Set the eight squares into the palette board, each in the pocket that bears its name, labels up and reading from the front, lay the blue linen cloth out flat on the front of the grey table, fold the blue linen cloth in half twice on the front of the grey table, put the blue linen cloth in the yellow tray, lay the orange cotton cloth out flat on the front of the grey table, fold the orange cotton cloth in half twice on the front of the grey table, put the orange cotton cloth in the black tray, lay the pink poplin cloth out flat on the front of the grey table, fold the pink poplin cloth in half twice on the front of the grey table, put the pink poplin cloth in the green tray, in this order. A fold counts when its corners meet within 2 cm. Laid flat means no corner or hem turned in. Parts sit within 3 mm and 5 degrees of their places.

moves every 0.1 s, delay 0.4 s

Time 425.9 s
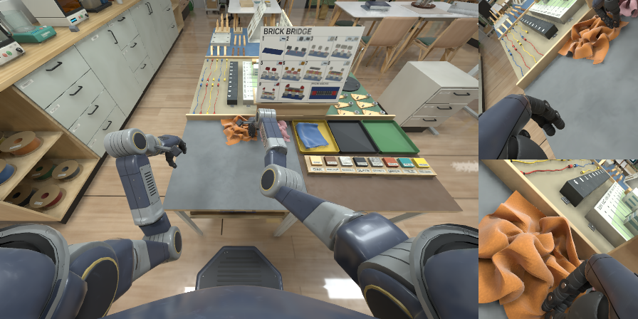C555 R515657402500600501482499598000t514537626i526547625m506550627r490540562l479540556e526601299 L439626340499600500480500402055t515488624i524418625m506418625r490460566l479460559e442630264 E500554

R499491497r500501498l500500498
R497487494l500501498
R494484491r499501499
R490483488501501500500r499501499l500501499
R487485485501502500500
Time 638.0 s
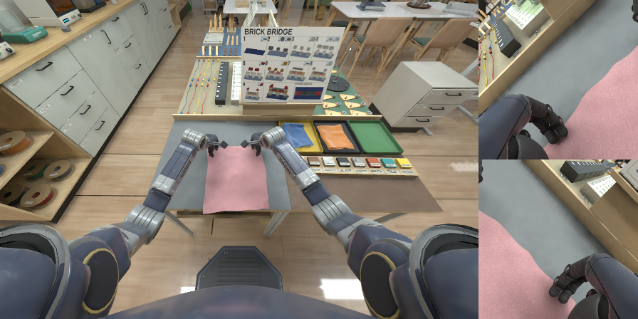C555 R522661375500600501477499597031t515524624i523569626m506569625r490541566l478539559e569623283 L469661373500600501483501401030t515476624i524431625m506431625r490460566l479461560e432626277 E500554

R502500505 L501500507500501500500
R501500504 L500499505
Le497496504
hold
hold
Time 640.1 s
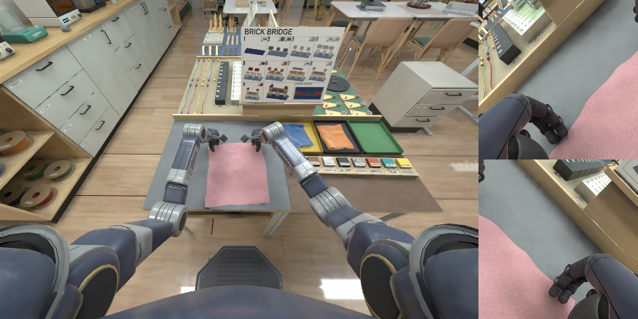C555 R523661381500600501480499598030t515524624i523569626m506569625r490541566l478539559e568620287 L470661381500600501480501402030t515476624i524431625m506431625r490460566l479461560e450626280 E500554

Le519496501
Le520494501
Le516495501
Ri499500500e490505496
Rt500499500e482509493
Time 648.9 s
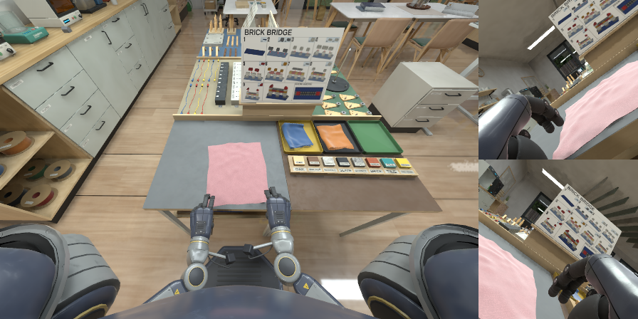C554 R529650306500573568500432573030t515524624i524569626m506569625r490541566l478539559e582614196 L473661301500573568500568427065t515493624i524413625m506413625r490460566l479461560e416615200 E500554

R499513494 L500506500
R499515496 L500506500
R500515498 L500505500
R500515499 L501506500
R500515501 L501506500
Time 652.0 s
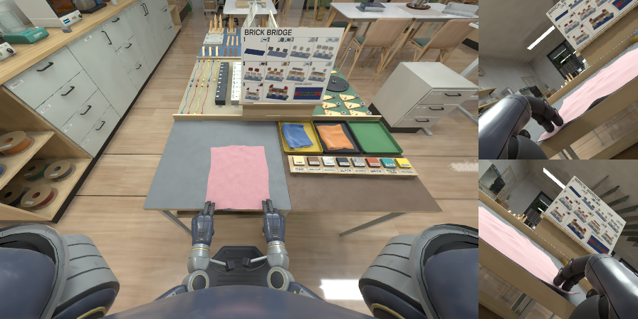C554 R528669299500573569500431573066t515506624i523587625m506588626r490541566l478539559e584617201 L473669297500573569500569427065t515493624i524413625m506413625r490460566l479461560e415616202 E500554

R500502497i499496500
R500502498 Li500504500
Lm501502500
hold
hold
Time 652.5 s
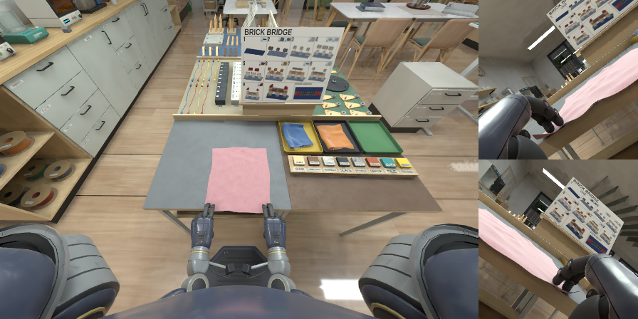C554 R528669295500573569500431573066t515506624i525588626m506587625r490541566l478539559e585615200 L473669295500573569500569427065t515493624i524413626m506413625r490460566l479461560e415615202 E500554

Ri499496499 L500501498
R500502499 L500501497
L500501497i500504499
Rm500497501
Lm499501500
Li500502500
Ri500497501
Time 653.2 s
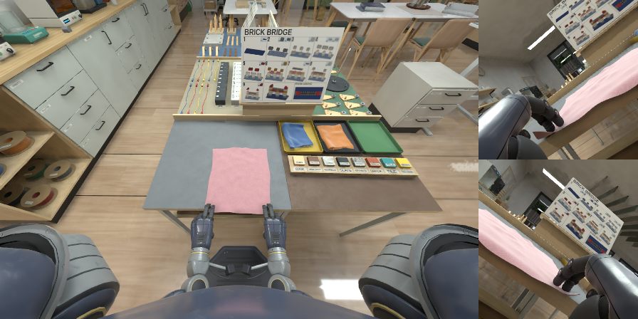C554 R528669295500573569500431573066t515506624i523587625m506587625r490541566l478539559e585615200 L473669295500573569500569427065t515493624i524413626m507414625r490460566l479461560e414615202 E500554

R500500500 L500500500
R500498500 L500497500
R500494501 L500494502
R500490502m500499499 L499490504i499499500m500499500
R500490506i501501500m500501499 L499490507i500498500e503498496
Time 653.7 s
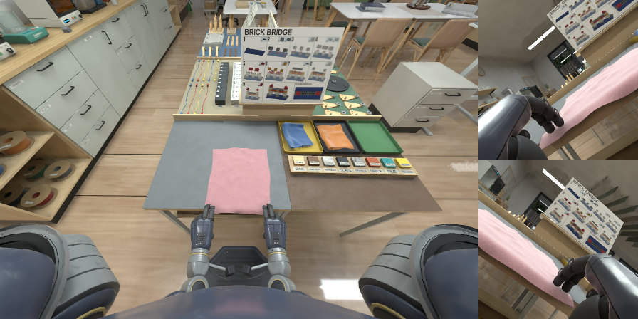C554 R528669295500573569500431573065t515506624i523586625m506587626r490541566l478539559e585615200 L473669294500573569500569427064t515493624i524414625m506414625r490460566l479461560e414615202 E500554

R500493511i501503499m500503499 L500493512i500498500
R500495514m500502500 L500495515
R500496515i500502500 L500495515
R500496515 L500495515
R499494515 L500495514
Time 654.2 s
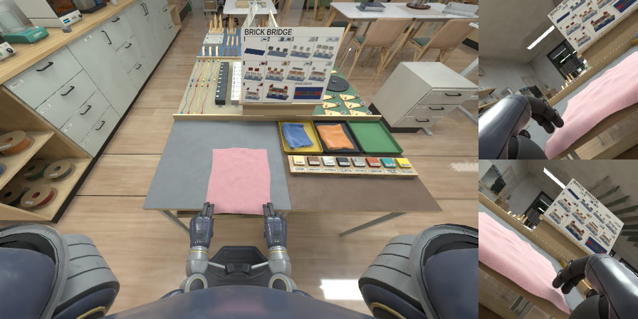C554 R528666295500573568500432573063t515506624i523584626m506585625r490541566l478539559e586614198 L473665296500573568500568427064t515493624i524415625m506414625r490460566l479461560e414614200 E500554

R500490511 L500492511
R500486505 L500488506
R500486501 L500486502
R499488500 L501486500
R499490500e497498495 L501488500
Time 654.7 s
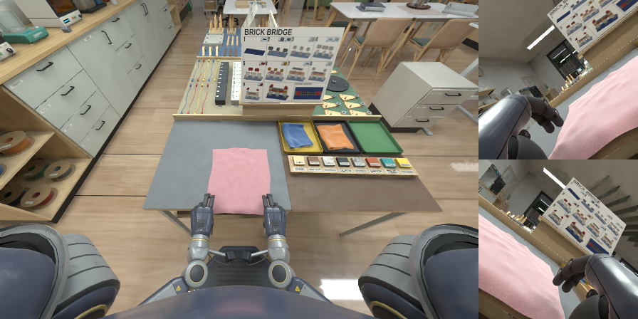C554 R528663304500573568500432573066t515506624i524587625m506587625r490541566l478539559e583617200 L473663304500573568500568427064t515493624i524414625m506413625r490460566l479461560e417616201 E500554

R500492500 L500491500
R500494500 L499495500
hold
hold
hold
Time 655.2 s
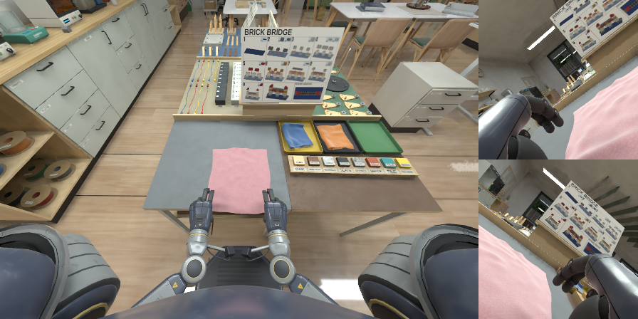C554 R528656305500573568500432573066t515506624i524587625m506587625r490541566l478539559e582616198 L473656306500573568500568427064t515493624i524414625m506413625r490460566l479461560e417615200 E500554

R501500499t500506500i500495500m500495500 L500499498t500494500i500506500m500505500
R501500498
Rt500505500i500495500m500495500 L500499498t500495500i500506500m500505500
R500500499t500504500i500495500m500495500 Lt500496500i500505500m500505500
R500499499t500504500i500495500m500495500 L500500499t500496500i500505500m500505500
Rt500504500i500495500m500495500 Lt500496500i500505500m500505500
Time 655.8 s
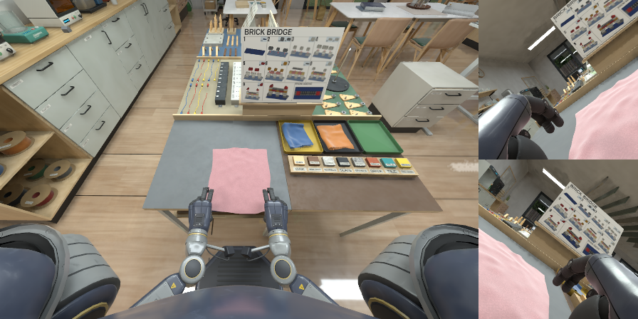C554 R528655305500573568500432573063t515508624i524586625m506585625r490541566l478539559e582615197 L473654305500573568500568427062t515492624i524415625m506414625r490460566l479461560e417615199 E500554

R500499500t500504500i500495500m500495500 L501500499t500496500i500504500m500505500
Rt500504500i500495500m500495500 Lt500496500i500504500m500505500
R500501501t500504500i500495500m500495500 L500500501t500496500i500504500m500505500
R500502501t500504500i500494500m500495500 L500501501t500496500i500504500m500505500
R500502501t500504500i500494500m500495500 L500502501t500496500i500504500m500505500
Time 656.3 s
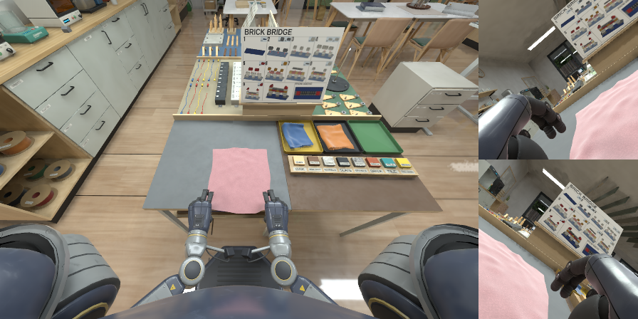C554 R528655304500573568500432573047t515515624i524577626m506577625r490541566l478539559e582615197 L473654305500573568500568427045t515484624i524425625m506423625r490460566l479461560e417614199 E500554

Rt500504500i500494500m500495500 L500502501t500496500i500504500m500505500
R500501499t500504500i500494500m500495500 L499502500t500496500i500504500m500505500
R500502498t500504500i500494500m500495500 L499502499t500496500i500504500m500505500
R500502498t500504500i500494500m500495500 L500502498t500496500i500504500m500505500
R500502498t500505500i500494500m500495500 L500502497t500495500i500504500m500505500
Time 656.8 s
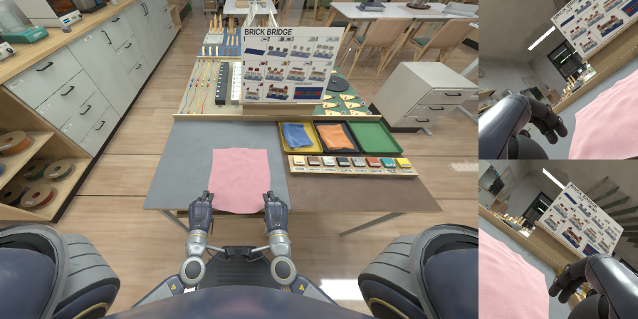C554 R528655305500573568500432573032t515521624i524568626m506569625r490541566l478539559e582615197 L473655305500573568500568427032t515478624i524431625m506431625r490460566l479461560e417615199 E500554

R500502498t500505500i500494500m500495500 L500502497t500495500i500504500m500505500
R500503498t500505500i500494500m500495500 L500502497t500495500i500504500m500505500
R500503498t500505500i500494500m500495500 L500502497t500495500i500504500m500505500
R500502497t500505500i500493499m500495500 L500502498t500495500i500504500m500505500
R500502497t500505500i499493498m500495500 L500502498t500495500i500504500m500505500
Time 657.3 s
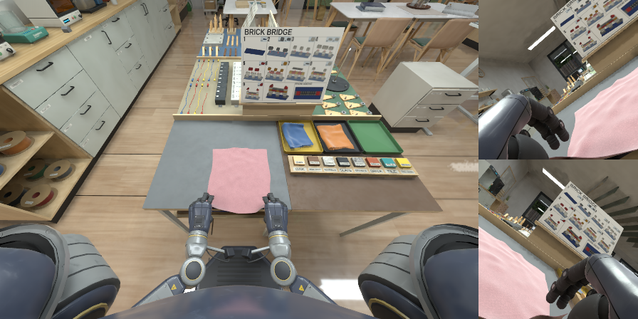C554 R528656304500573568500432573018t515527624i524559626m506561625r490541566l478539559e583615197 L473656304500573568500568427019t515472624i524438625m506439625r490460566l479461560e417615199 E500554

R500502498t500505500m500495500 L500503498t500495500i500504500m500505500
R500502498t500505500m500495500 L500503498t500495500i500505500m500505500
R500502498t500506500m500495500 L500501498t500495500i500505500m500505500
Rt500507499 L500500498t500494500i500505500
Rt500508500 Lt500492499i500506499
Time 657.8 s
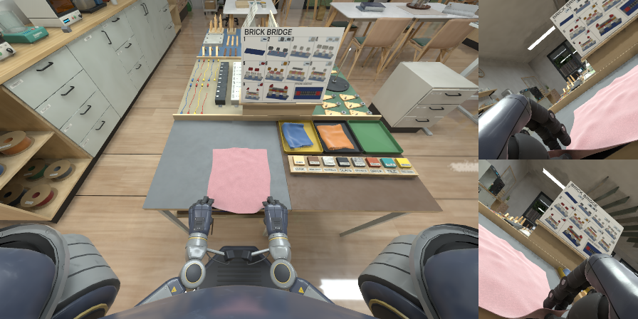C554 R528657303500573568500432573000t515535624i524549625m506553626r490541566l478539559e583615197 L473657303500573568500568427004t515464624i524444625m506447626r490460566l479461560e416614199 E500554

Rt501509497m499495497 Lt500491499m500503498
Rt502514495i498495499m499492496r500500497l501500498 Lt500491497i498503499m500505497
Rt502520493i497491497m499490494 Lt501486495i497505498m499508495r500500498l500500498
Rm499491495r500500497l501500497 Lt501480493i497509496m499510494r500500497
Rr500500497 Lr500500497l501500497
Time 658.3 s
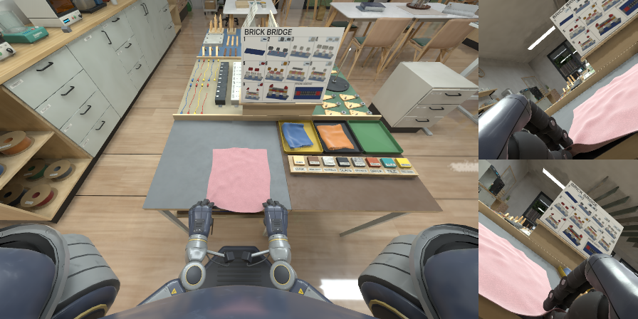C554 R528658302500573568500432573000t514537626i524549625m507549627r490541566l478539559e584615198 L473658302500573568500568427000t515461626i525450626m506450627r490460566l479461560e416614199 E500554

Rl500500498 Lr500500497
Rr500500497l500500498 Li496508497m498510495r500500497l500500498
Rl500501498 Lr500500497l500500498
R500499500t502521492i497491496m498490494r500501497l500501498 L500499500t501479492i496509496m498511494r500500497l500500498
R500495502498500500500t502523492i496490496m498489494l500501498 L500495502498500500500t502477492i496510496m498512494r500499497l500499498
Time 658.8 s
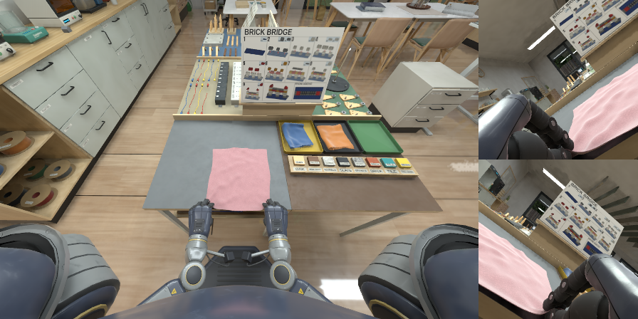C554 R528658302500573568500432573000t515539626i524549625m508549627r490540562l479539556e584615198 L473658302500573568500568427000t515460626i525451625m507450627r490460563l479461557e416614199 E500554

R500491503496500500500r500501498l500501498 L500491503496500500500l500499498
R501488504496501500500r500501498 L500488504496500500500r500499498l500499498e509497491
R501486505496501500500l500501499 L500486505495500500500r500499498l500499498
R501486506495500500500r499501499 L500485507495500500500t502477491
R501486507494499500500r499501499 L501486508495500500500i497511495r500499499l500499499
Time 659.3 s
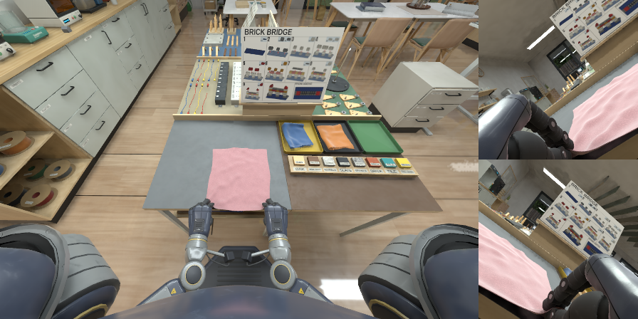C554 R528657302500574567500433574000t515539626i525549625m509549627r490541558l479541553e583615197 L473657302500574567500567426000t515459626i525451625m508450627r490460559l479460554e416614199 E500554

R500485508494500500500 L500486509494500500500r499498499
R499485509494500500500 L500486510493500500500
R500485510493500500500 L500486511493500500500i495510496
R501485512491500500500 L501487513492500500500
R501486514490500500500 L500486515490500501500
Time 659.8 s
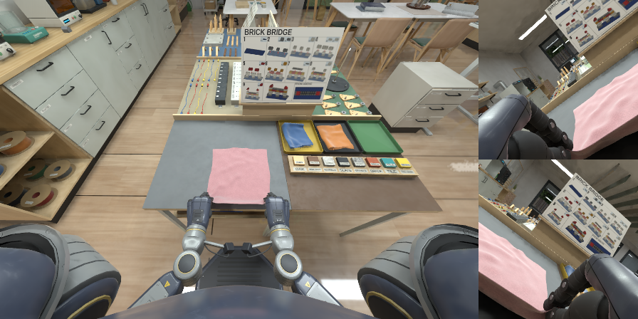C554 R529651305500580560500440580000t515540626i524549625m508550627r490542556l478542551e578614193 L473650305500580560500560420000t515459626i524451625m507450627r490458556l478458551e422613195 E500554

R501487515490500500500 L500486516490500501500
R501487516490500500500 L501487516490500500500
R501488518489500500500 L501488517489500500500
R500488519489500500500 L500488518489501500500
R499490520489499500500 L500490519489501500500
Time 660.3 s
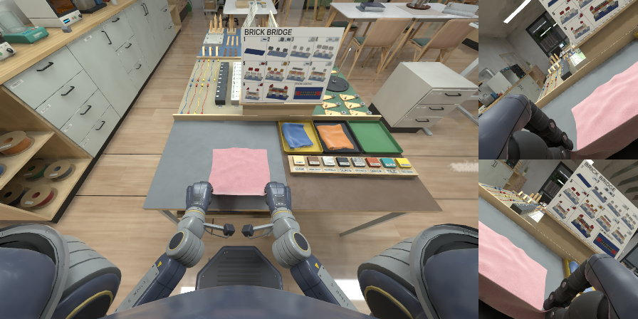C554 R529643311500588548501452588000t515540626i524549625m508550627r490543556l478542551e572621199 L473643312500588548501548412000t515459626i524451625m506451627r489457556l478458551e427621201 E500554

R499493521489499500500 L500493520489500500500
R500496522488500500500 L500495520488500500500
R501497523488500500500 L500495521488500500500
R501496523488500500500 L500495523488500500500
R501497523488500500500 L500496525488500501500
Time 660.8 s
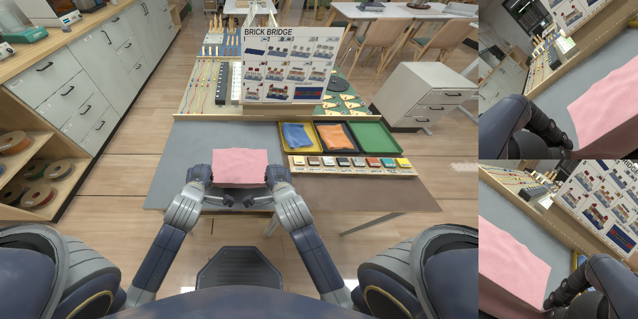C554 R529637320500596529500471596000t515540626i524549625m508550627r490543556l478542551e563634221 L473637321500596529500529404000t515458626i524451625m506451627r489457556l478458551e439633221 E500554

R502498523489500500500 L500497526489500501500
R501498523489500500500 L500498525489500500500
R500497523488500500500 L500499523488500500500
R499498523489500500500 L500500522489500500500
R499500522490500500500 L500501522490500500500
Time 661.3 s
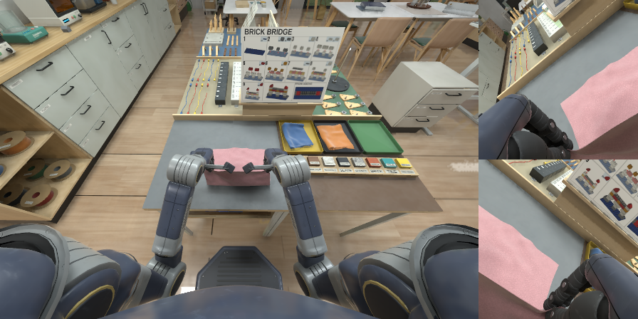C554 R529635332500600507500493600000t515540626i524549625m508550627r490543556l478542551e552637249 L473635332500600506500506400000t515458626i524451625m506451627r489457556l478458551e452637249 E500554

R501503521490500500500 L500504521491500500500
R502505522491500500500 L500507521491500500500
R501508521491500500500 L501509521491499500500
R500510519491500500500 L501510520491499500500
R501511518491500500500 L500512518491500500500
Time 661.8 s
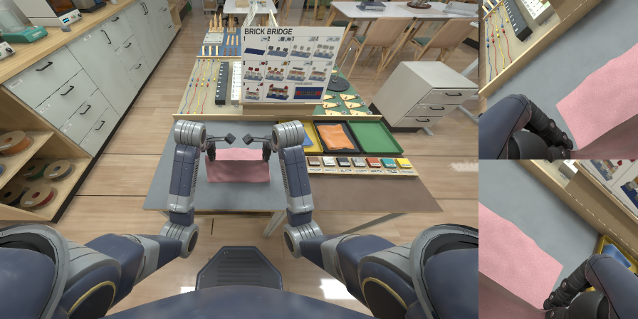C555 R529635344500599485500515599000t515540626i524549625m508550627r490543556l478542551e547631270 L473635345500599485500485401000t515458625i524450625m506451627r489457556l478458551e458631270 E500554

R502512518492500500500 L499512517492500500500
R501511517493501500500 L500510515493500500500
R499510515494501500500 L500509514494500500500
R499510513495500500500 L500510513495500500500
R500510513495500500500 L501510512495500500500
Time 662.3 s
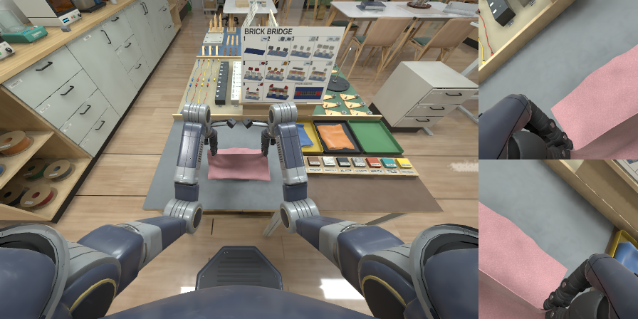C555 R529640355500594467500533594000t515540626i524549625m508550627r490543556l478542551e545623284 L474640355500594467500467406000t515458625i524450626m506451627r489457556l478458551e460623283 E500554

R501511512495500500500 L501511511495500500500
R502512511496500500500 L500512511496500500500
R501512509496500500500 L500512510496500500500
R500511508496500500500 L500511509496500500500
R500510508496500500500 L500510508496500500500
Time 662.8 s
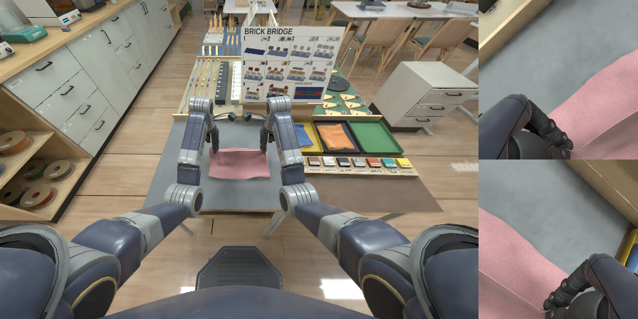C555 R529646363499589455500545589000t515540626i524549625m508550627r490543556l478542551e544616292 L474646363500589455500455411000t515458625i524450626m506451627r489457556l478458551e461616292 E500554

R500510508497500500500 L499508507497500500500
R501509507497500500500 L499508506497500500500
R501508504497500500500 L500507504
R501504502 L500504502499500500500
hold
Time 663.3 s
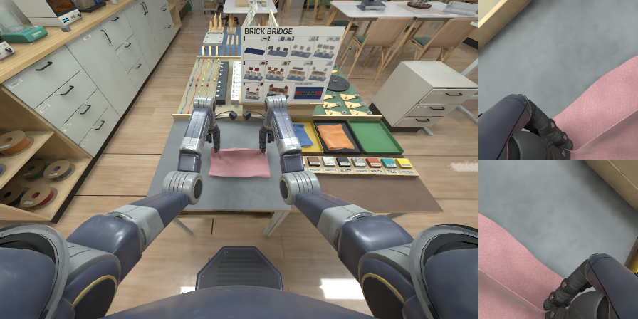C555 R530652368500585447500553585000t515540626i524549625m508550627r490543556l478542551e544609298 L474653369500585447500447415000t515458625i524450626m506451627r489457556l478458551e461609298 E500554

hold
hold
L500499498
hold
R500499497
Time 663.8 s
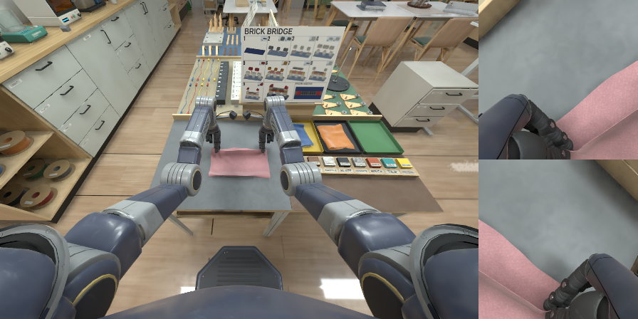C555 R530656371499582443500557582000t515540626i524549625m508550627r490543556l478542551e544605302 L474656371500582443500443418000t515458625i524450626m506450627r489457556l478458551e461605301 E500554

hold
hold
hold
hold
R500500500 L500500500
R500501501 L500501502
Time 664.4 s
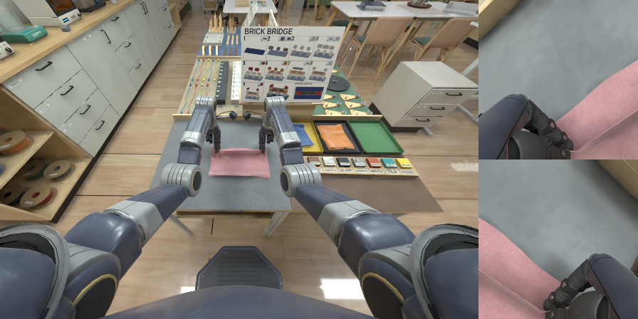C555 R530656370500583444500556583000t515540626i524549625m508550627r490543556l478542551e544606301 L474656371500583444500444417000t515458625i524450626m506450627r489457556l478458551e461605301 E500554

R501502502 L500502503
R501503502 L500503502
R500502502 L500503502
R500502501 L499501502
R500501500 L499500501
hold
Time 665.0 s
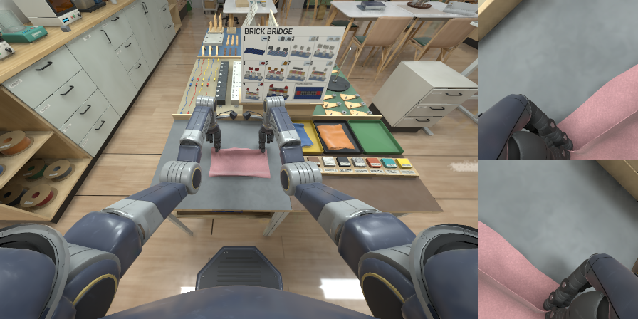C555 R530657372500583444500556583000t515540626i524549625m508550627r490543556l478542551e544604302 L474657372500583444500444417000t515458625i524450626m506450627r489457556l478458551e461604302 E500554

hold
R500499499 L500499499
hold
hold
hold
hold
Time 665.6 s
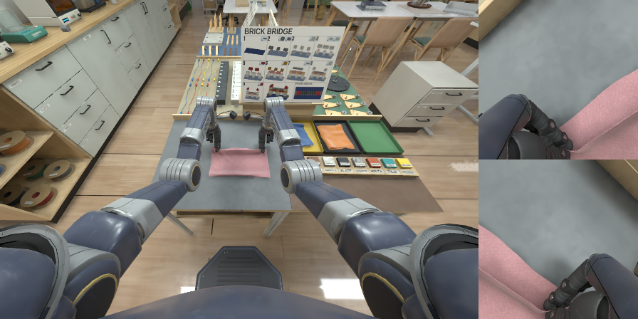C555 R530658373500583444500556583000t515540626i524549625m508550627r490543556l478542551e544603303 L474658373500583444500444417000t515458625i524450626m506450627r489457556l478458551e461602303 E500554

L500499497
hold
hold
L500499498
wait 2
R500497499t502519493i498492497m497491495r500500501 L499497499t502482494i498509497m499509494r500500501l500500501
R500495501t501505497i500502500m499503497r500499502l500500502 L499495501t501496498i500498500m500497497r500502504l501502502
R500495503t500490498i501514501m499515499r500498505l501497505 L499495503t500512499i500487501m500484500r500502507l501501504
R501496504t500484499i500520501m499519500r500498508l501497506 L500496503t500517499i500481500m499486498r500502508l500502504
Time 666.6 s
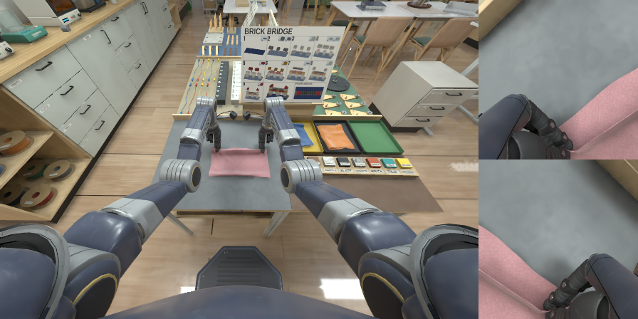C555 R530658373500583444500556583000t515540626i524549625m508550627r490543556l478542551e544603303 L474658373500583444500444417000t515458625i524450626m506450627r489457556l478458551e461602303 E500554

R500496505t500484500m499516500l501498505 L500495504t500518499i500482498m499484499l500501503
R500497505t500491500i499509498m500507499r500500504l500500504 L500496505t500509500i499490499m500492499
R500497505i499502499m500501499l500500502 L500497506i499497500m500496500r500500502l501500502
R500497505r500500501 L499497506
R500492504 L499493504i500501500l500500502
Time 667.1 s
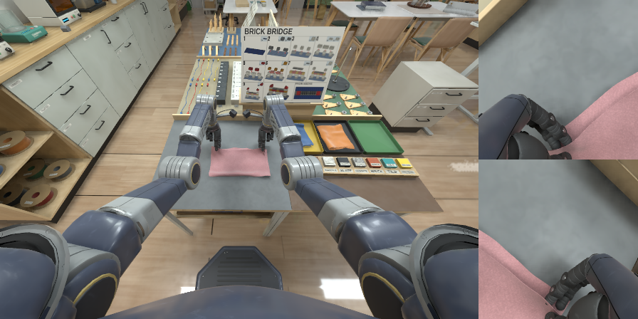C555 R530656374500583444500556583014t515533624i524561627m507563626r490540562l479539556e544600305 L474656374500583444500444417013t515467625i524440626m506438626r490459563l478460555e461600305 E500554

R500487502 L500488502l500500502
R500483499t500501500 L500484498
R500482497 L500483496
R500489496 L500489496
hold
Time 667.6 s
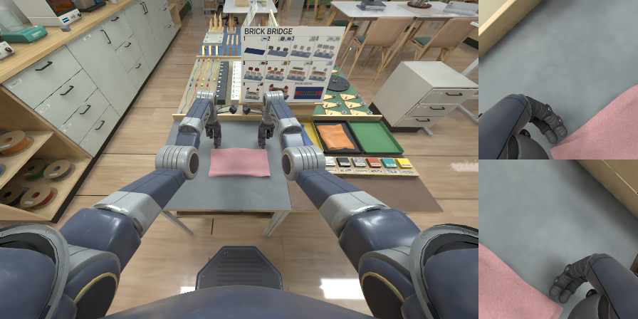C555 R530654378500582443500557582031t515524624i523569626m506569625r490540566l479539560e544594308 L474654378500583444500444417031t515476625i523430625m506430625r490460566l479461558e460593308 E500554

hold
hold
R500498496502498500500t500495500i500505500m500505500 L500498496502499500500t500504500i500496500m500496500
R499497494503495501500t500490500i500510500m500510500 L501498494504499500500t500510500i500490500m500490500
R497497491505491501500 L502498491505499500500
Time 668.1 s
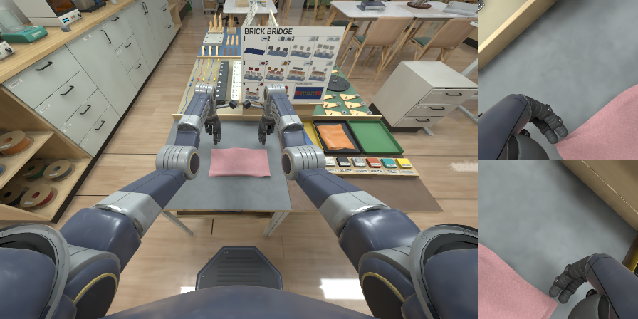C555 R530648378500583444500556583030t515525624i523569626m506569625r490540566l479539560e544594308 L474648378500583444500444417030t515476625i524431625m506430625r490460566l478461559e461594308 E500554

R497497489506489502500 L503496490506499500500
R497497487507487502500 L504497489508499500500
R497496487508486503500 L504498488509499501500
R496496487508486503500 L503499487508499501500
R496497487508486502500 L503499487508499500500
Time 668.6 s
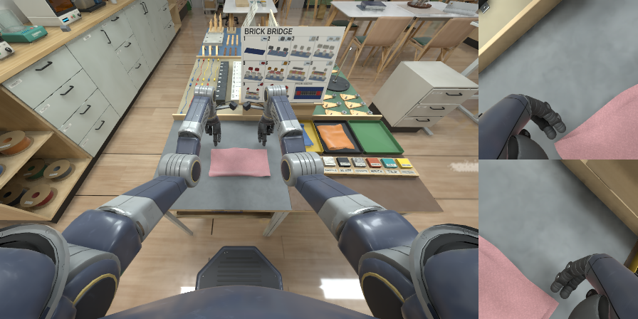C555 R530648376503585448493552585046t515517624i523578626m506578625r490540566l479539560e544600305 L474648376500585448501448415047t515484625i524422625m506422625r490460566l478461559e461600304 E500554

R496498488508485502500 L504499487509498500500
R495499489508485503500 L504500487509498500500
R496499489508486503500 L503501487509499500500
R497500488508486503500 L503502487509499500500
R497501488507485504500 L503503487508499501500
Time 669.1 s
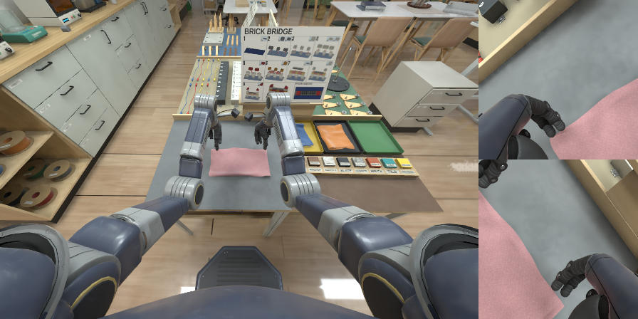C555 R528646371511592463469538587050t515515624i523579626m506579625r490540566l479539560e545613296 L476647371501593462503462407050t515486625i524421625m506420625r490460566l478461559e462614294 E500554

R497502489505485505500 L503504487508498501500
R497503490504485505500 L502505488509498501500
R496504490505485505500 L502506488509499501500
R496506490505485506500 L503506488509499500500
R497506490504485506500 L502506489509499500500
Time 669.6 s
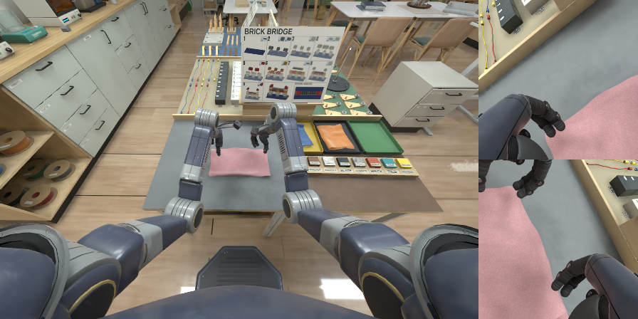C555 R526647366513597481443523579050t515515624i523579626m506579625r490540566l479539560e547621287 L478648365501598479506479402050t515486625i524421625m506420625r490460566l478461559e461624281 E500554

R497506491504485506500 L502508490507499501500
R497507492505485506500 L502509492505499501500
R497509492504486505500 L501511494503499500500
R498510492503488504500 L500513497
R499515494502493502500 L500513499
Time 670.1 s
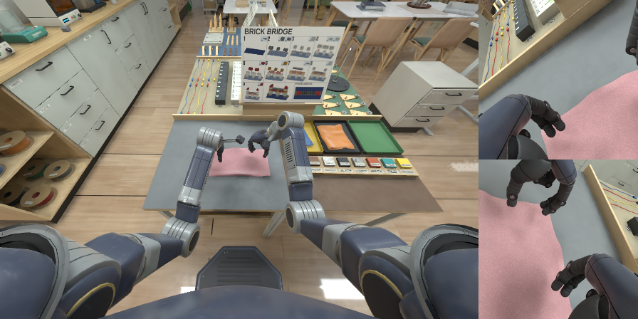C555 R524650361507600493421510560050t515515624i523579626m506579625r490540566l479539560e550625281 L479652360500600496509496400050t515486625i524421625m506420625r490460566l478461559e458632268 E500554

R499519497501498501500 L501511500
R499517498 L500509500
R499512498 L500506499
R499506499 L500503499
hold
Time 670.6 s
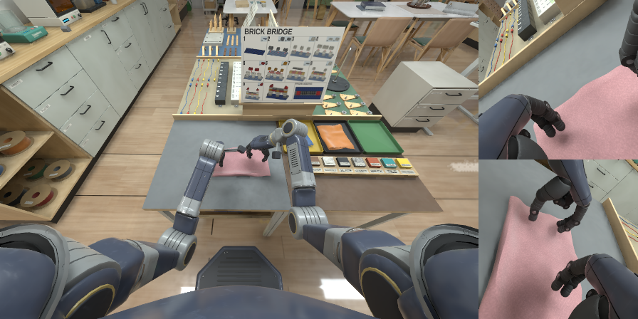C555 R522656358500600500409499541050t515515624i523579626m506579625r490540566l479539560e551628278 L480658358500600501510501401050t515486625i524421625m506420625r490460566l478461559e456634262 E500554

hold
hold
hold
hold
Rt500500501 L499499500
